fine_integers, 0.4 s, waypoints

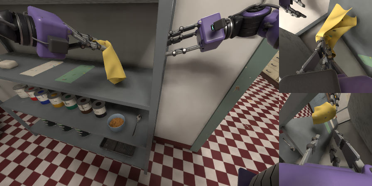R 539 -357 1116, 60 73 -34, 66 -20 72, 40. L 632 -103 1132, 34 -87 -35, 16 42 -89, 0. Camera 214 -42 1231, 68 -38 -62, -48 -87 0
53889,-35672,111559,-16364,-19831,-18001,4041,63156,-10341,113192,-707,23089,-15100,0

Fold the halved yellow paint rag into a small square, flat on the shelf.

53887,-35663,111564,-16342,-19840,-17991,4040,63618,-11257,113085,-3378,23635,-17395,26
